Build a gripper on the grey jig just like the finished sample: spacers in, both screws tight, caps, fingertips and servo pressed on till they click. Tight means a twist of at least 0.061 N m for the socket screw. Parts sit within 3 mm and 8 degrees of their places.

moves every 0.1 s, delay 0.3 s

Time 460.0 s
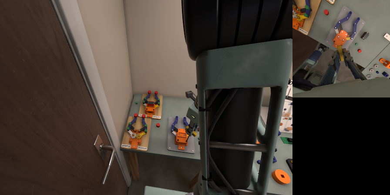C547 R554644334500600500576500565014e522508287

R500501500
R500502500500498500500
R500502500
R500502500
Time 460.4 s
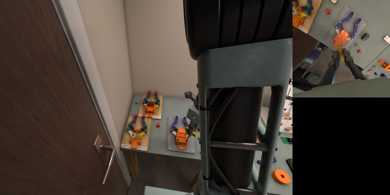C547 R554645334500600500573500568014e523508287

R500502500
hold
R500501500
hold
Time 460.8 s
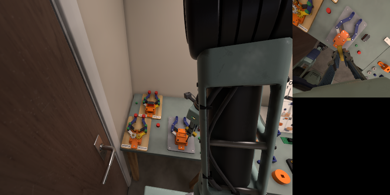C547 R554646334500600500571500570014e523508288

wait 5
R500501500500501500500
R500501500500502500500
R500501500500502500500
R500501500500502500500
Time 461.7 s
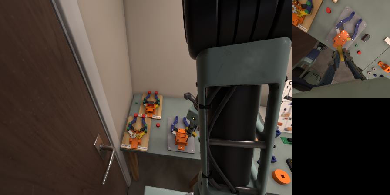C547 R554646334500600500571500570014e523508288

R500501500500502500500
R500501500500503500500
hold
R500501500500502500500
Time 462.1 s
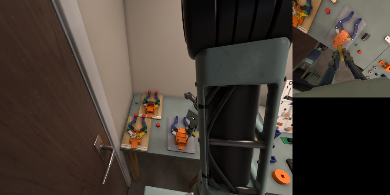C547 R554646334500600500573500568014e522508289

R500501500500502500500
R500501500500503500500
hold
R500501500500502500500
